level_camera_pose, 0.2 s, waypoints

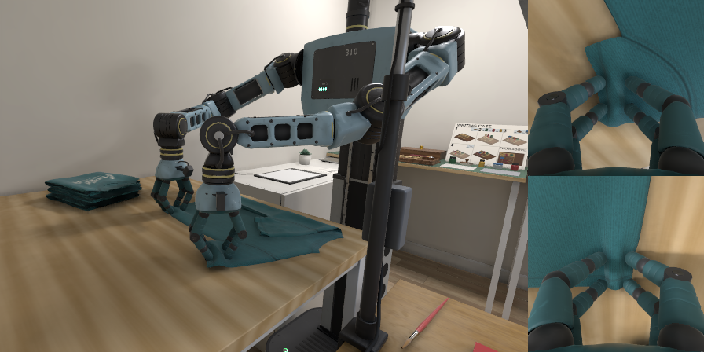R -242 258 771, 0 100 0, -68 0 -73, 20, tips 18 -18 131, 19 18 131, -19 17 131, -19 -19 131. L -81 258 523, -1 100 -1, 97 1 25, 21, tips 18 18 131, 19 -19 131, -19 -18 131, -19 18 131. Base. Camera 1114, 1 21 98, 100 -4 0
R439564443500600500432500427020t500500500i500500500m500500500r500500500 L480564381499600499597501525021t500500500i500500500m500500500r500500500 B500500500

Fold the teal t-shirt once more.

R440565443500600500432500427012t500505500i500496500m500494500r500505500 L481565381500600500597500525013t500495500i500504500m500505500r500495500
